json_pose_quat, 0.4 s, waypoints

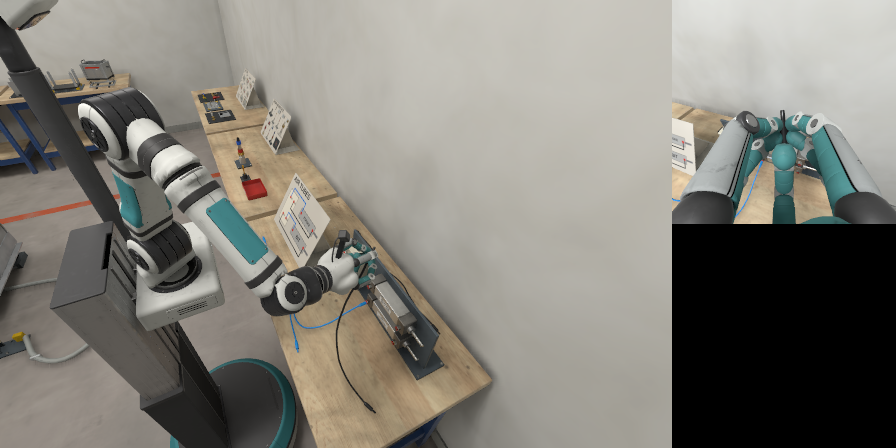R 515 -269 541, 91 29 -30, -5 -63 -77, 16, tips 0 -16 146, 16 -5 147, 8 6 142, 12 -17 93, -9 -4 142. Base. Camera 223 -696 1090, 33 68 -65, 90 -43 1
{"arm": {"position": [0.515, -0.269, 0.541], "rotation": [0.349, -0.765, 0.250, -0.479], "gripper": 0.016, "thumb": [0.000, -0.016, 0.146], "index": [0.016, -0.005, 0.147], "middle": [0.008, 0.006, 0.142], "ring": [0.012, -0.017, 0.093], "little": [-0.009, -0.004, 0.142]}, "base": [0.000, 0.000, 0.000]}

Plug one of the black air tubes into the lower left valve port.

{"arm": {"position": [0.544, -0.143, 0.442], "rotation": [0.363, -0.817, 0.205, -0.399], "gripper": 0.000, "index": [0.015, -0.005, 0.147], "middle": [-0.002, -0.002, 0.133], "little": [0.003, 0.002, 0.133]}}
